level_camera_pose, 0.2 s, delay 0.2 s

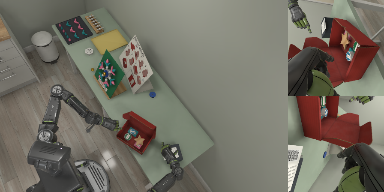R 320 1421 359, 40 53 75, -88 0 47, 70, tips 15 -12 123, 15 103 125, 6 44 75, -10 40 66, -21 39 59. L -68 1454 530, 42 76 50, -78 1 63, 71, tips 15 12 123, 15 -104 124, 6 -43 74, -10 -40 66, -21 -39 60. Base. Camera 2444, 9 88 47, 100 -10 0
R580855340540553575412500547070t500500500i500500500m500500500r500500500l500500500 L483863383542576550422501563071t500500500i500500500m500500500r500500500l500500500 B500500500

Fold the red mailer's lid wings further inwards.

Ri500503499r500500499 L489868363536580549419500559071i500497499m500499500l500500499
